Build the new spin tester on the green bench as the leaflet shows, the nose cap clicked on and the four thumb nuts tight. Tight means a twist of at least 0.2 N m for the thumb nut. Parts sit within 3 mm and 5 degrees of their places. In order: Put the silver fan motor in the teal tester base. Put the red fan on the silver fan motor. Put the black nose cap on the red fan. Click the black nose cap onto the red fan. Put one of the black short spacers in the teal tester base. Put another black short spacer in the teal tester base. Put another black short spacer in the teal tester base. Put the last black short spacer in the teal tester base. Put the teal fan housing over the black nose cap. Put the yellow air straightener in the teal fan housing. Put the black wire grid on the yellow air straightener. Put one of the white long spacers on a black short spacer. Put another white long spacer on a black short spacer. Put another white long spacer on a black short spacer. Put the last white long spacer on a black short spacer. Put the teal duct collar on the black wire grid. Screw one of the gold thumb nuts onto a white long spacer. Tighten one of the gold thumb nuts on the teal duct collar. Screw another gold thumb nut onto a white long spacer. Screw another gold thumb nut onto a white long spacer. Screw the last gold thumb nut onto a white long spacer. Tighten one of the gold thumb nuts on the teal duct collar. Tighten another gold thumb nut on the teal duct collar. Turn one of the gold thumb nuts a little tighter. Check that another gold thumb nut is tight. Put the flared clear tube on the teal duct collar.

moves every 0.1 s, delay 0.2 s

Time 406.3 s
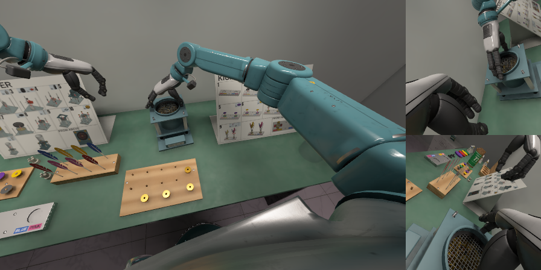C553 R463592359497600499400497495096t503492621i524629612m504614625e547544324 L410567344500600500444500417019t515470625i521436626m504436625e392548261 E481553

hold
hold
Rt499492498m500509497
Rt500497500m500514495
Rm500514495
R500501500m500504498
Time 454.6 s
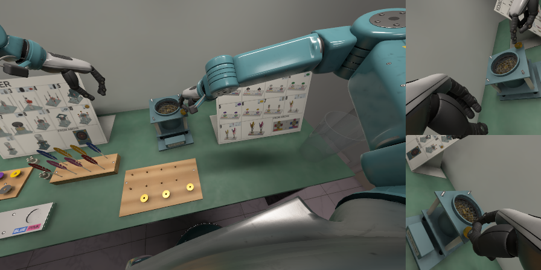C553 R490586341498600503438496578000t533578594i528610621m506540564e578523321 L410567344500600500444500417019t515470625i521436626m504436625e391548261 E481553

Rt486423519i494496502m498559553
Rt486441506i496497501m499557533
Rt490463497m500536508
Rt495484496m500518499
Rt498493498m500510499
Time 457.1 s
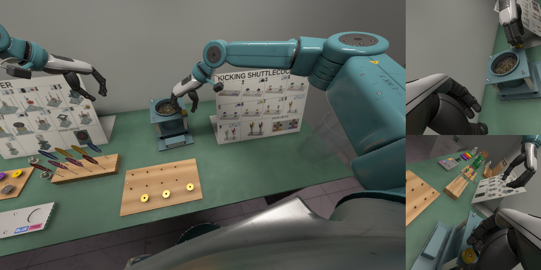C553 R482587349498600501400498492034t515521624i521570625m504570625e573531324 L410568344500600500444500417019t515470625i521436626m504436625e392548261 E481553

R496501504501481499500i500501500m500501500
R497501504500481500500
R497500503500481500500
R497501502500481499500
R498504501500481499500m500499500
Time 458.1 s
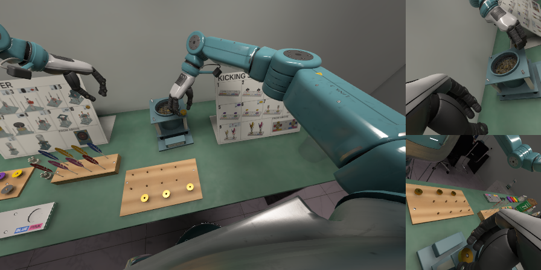C553 R480590351499600500429499430032t515523624i521570625m504570625e549539324 L410568344500600500444500417019t515470625i521436626m504436625e392549261 E481553

hold
hold
hold
Rt500504500i500495500m500495500
hold
Rt500504500i500495500m500495500
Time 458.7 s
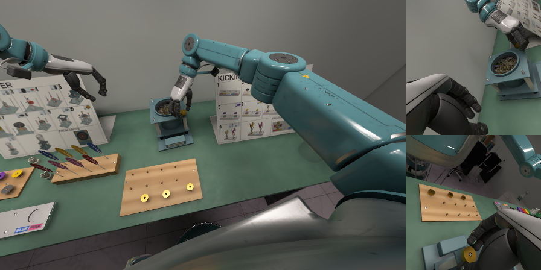C553 R480592351500600500438500421032t515523624i521570625m504570625e541540323 L410568344500600500444500417019t515470625i521436626m504436625e392549261 E481553

Rt500503500i500495500m500495500
Rt500499500i500495500m500495500
Ri500495500m500495500
Rt500503499i500498499m500500499
Rt500510498i500495498m500498499
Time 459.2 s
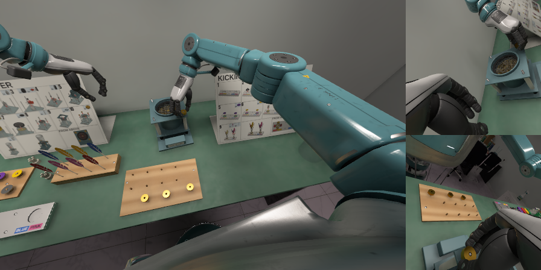C553 R480592351500600500438500421021t516527624i521563626m504563626e541540323 L410568344500600500444500417019t515470625i521436626m504436625e392549261 E481553

Rt501515497i499491497m500496498
Rt501515496i499490497m500495498
Rt501515496i499489496m500494497
Rm500494498
R500501500500503500500
R500501500500508500500
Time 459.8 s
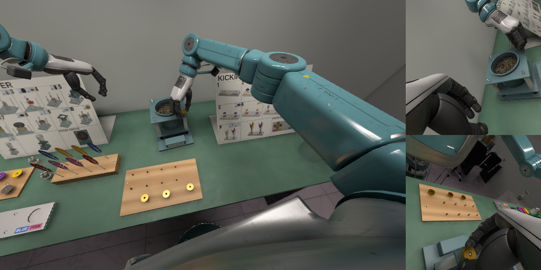C553 R480592351500600500438500421018t515529624i521562625m504561625e541540323 L410568344500600500444500417019t515470625i521436626m504436625e392549261 E481553

R500501500500513500500e521497505
R500501500500518500500
R500501500500524500500
R499501500500528500500
R499501500500530501500
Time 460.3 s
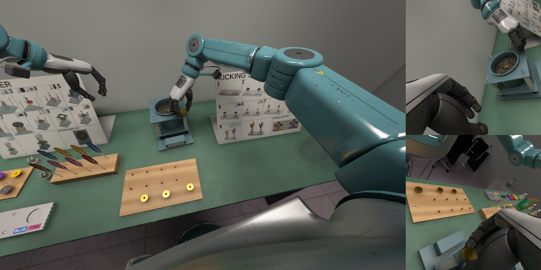C553 R480591351500600500423500437018t515528624i521561625m504561625e549538325 L410567344500600500444500417019t515470625i521436626m504436625e392548261 E481553

R499501500500531501500e530490499
R500501500500531501500
R500501500500531500500
R500501500499531500500
R500501500499531501500
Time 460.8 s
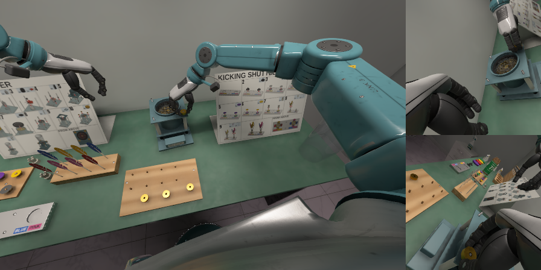C553 R479591351500600501401500487018t514528624i521561625m504561625e565534325 L410567344500600500444500417019t515470625i521436626m504436625e392548261 E481553

R500501500500531501500e503473497
R499500500500531500500
R499500500499531500500
R499501500499531500500
R500501500500531500500t503515496i500490497
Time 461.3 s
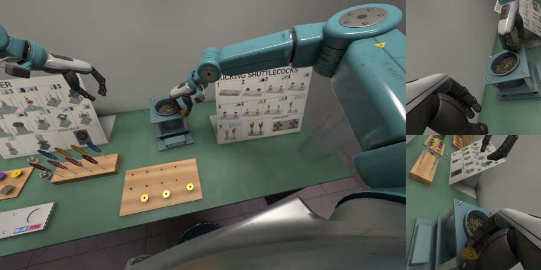C553 R479591351500600501409500542018t514528624i521561625m504561625e568523324 L410567344500600500444500417019t515470625i521436626m504436625e392548261 E481553

R500500501500532500500
R499500501500532500500
R499501500500531500500
R500500500500531500500e477497500
R500500500500531500500
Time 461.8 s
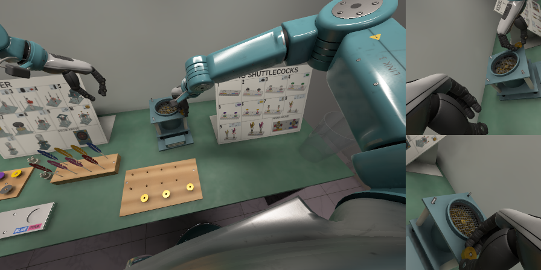C553 R479591351500600500445500584018t514529624i522561625m504561625e563519323 L410567344500600500444500417019t515470625i521436626m504436625e392548261 E481553

R500501500500532500500
R500501500500532500500t504515496
R500500500499531500500e471499497
R499500500499531499500
R500500500500531499500
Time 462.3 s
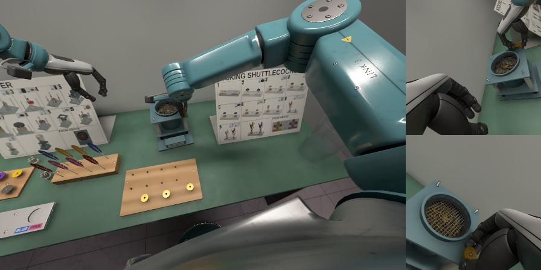C553 R479592351499600500499500600017t515529624i522561625m504561625e550520323 L410568344500600500444500417019t515470625i521436626m504436625e392549261 E481553

R500501499500531500500
R500500500500531500500
R500500500499530500500
R500501499500526500500
R500501499500521500500e482505495
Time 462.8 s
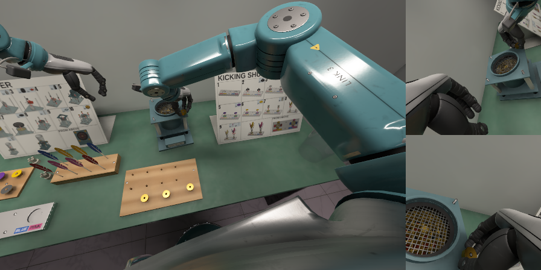C553 R479592351500600500553500585016t517530624i522560625m504561625e536522321 L410568344500600500444500417019t515470625i521436626m504436625e392548261 E481553

R499501499500515500500
R499501499499510500500t500514496
R499501498499505500500
hold
R499501498500500500500
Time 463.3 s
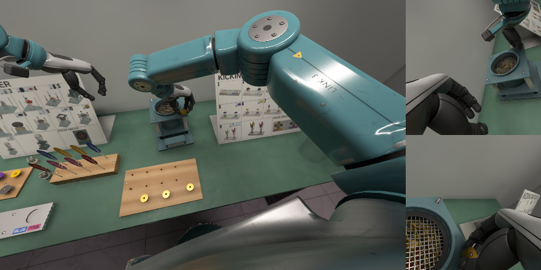C553 R479591351500600500576500565016t516530624i522560625m504562625e528524318 L410567344500600500444500417019t515470625i521436626m504436625e391548261 E481553

hold
hold
Rt500507499i499495499m500496499
Rt500499500i500499500m500499500
Ri500501500m500501500
Rt500498500i500501500m500501500
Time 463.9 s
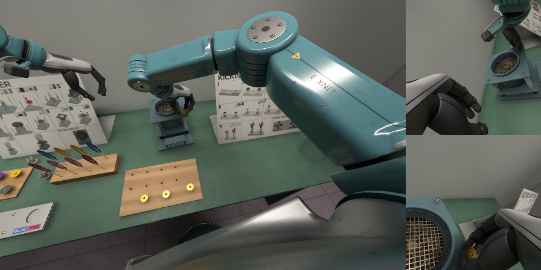C553 R479591351500600501577499564017t516530624i521561625m504562626e528525318 L410567344500600500444500417019t515470625i521436626m504436625e391548261 E481553

Rt500498500i500502500m500502500
Rt500497500i500502500m500502500
R500501500t500496500i500506499m500507499
Rt499497500i499506499m501506499
Rm501503499
Ri500501500
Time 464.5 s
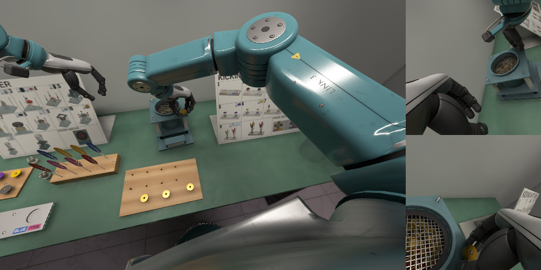C553 R479591351500600500576500565028t516525624i522567625m503569625e528525318 L410567344500600500444500417019t515470625i521436626m504436625e392548261 E481553

Rm500499500
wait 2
R500498500500497500500
R500496500500494500500
R500495500500488500500
R500496500500482500500
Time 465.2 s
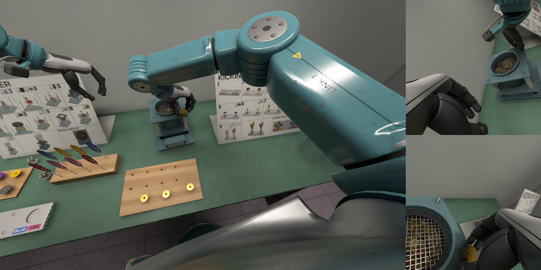C553 R479591351500600500575500567031t515524624i522570625m504570625e528525318 L410567344500600500444500417019t515470625i521436626m504436625e392548261 E481553

R500498500500471500500
R499499500500462500500e531488507
R500500499500457500500
R500500499499456500500e538490505
R500500499499456500500
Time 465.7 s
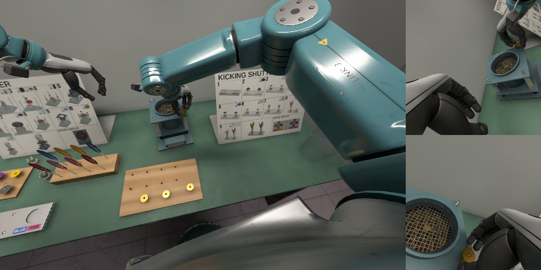C553 R479589351500600500534499594031t515524624i522570625m504570625e538520321 L410567344500600500444500417019t515470625i521436626m504436625e391548261 E481553

R500500499500457500500
R501501499500457501500e538501502
R500500500499456501500
R501500499499456500500
R501499499500457500500e522501498
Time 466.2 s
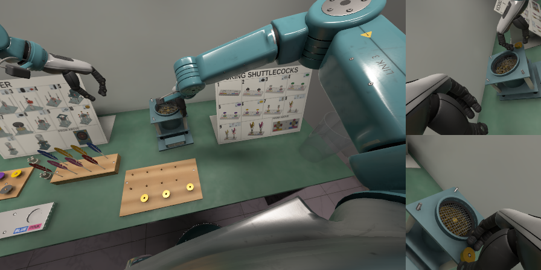C553 R479590350500600500456500590031t515524624i522570625m504570625e557518323 L410567344500600500444500417019t515470625i521436626m504436625e392548261 E481553

R501500500499461501500
R500500502499464501500
R500501502500465501500e508524503
R500500501501465500500e505537504
R501500500500463500500
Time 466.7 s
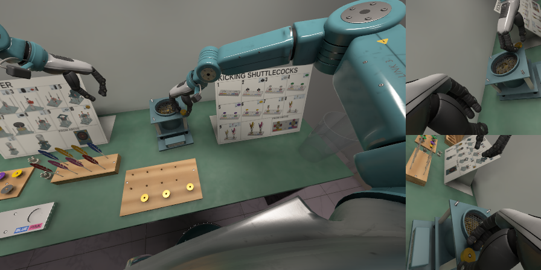C553 R479590351500600500407500538031t515524624i522570625m504570625e568521323 L410568344500600500444500417019t515470625i521436626m504436625e392548261 E481553

R502500500500460500500
R501500500500457500500
R500501500500456500500
R500501500500457500500
R500501500501465500500
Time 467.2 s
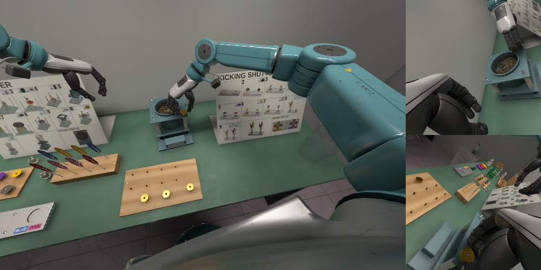C553 R479590351500600500405500468031t515524624i522570625m504570625e564537325 L410567344500600500444500417019t515470625i521436626m504436625e391548261 E481553

R500502500501475499500
R500502500501483499500
R500503500500487499500
R500503501500491500500
R500502501501494500500
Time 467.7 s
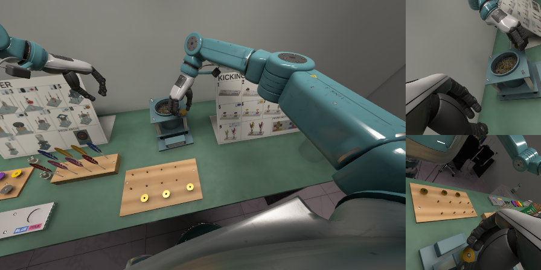C553 R479591351499600500433500426031t515524624i522570625m504570625e546540324 L410567344500600500444500417019t515470625i521436626m504436625e392548261 E481553

hold
R500500500500499499500
hold
R500500500
hold
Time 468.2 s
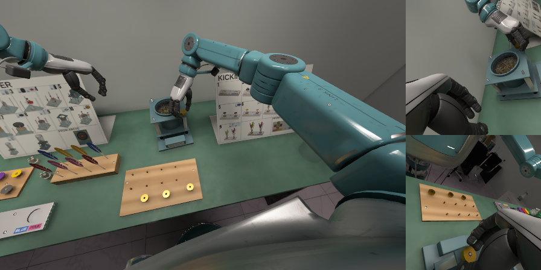C553 R479592351500600500439500421031t515524624i522570625m504570625e541540323 L410567344500600500444500417019t515470625i521436626m504436625e392548261 E481553

Rt500504500i500497500m500496500
hold
Rt500504500i500497500m500496500
Rt500499500i500497500m500496500
Ri500497500m500496500
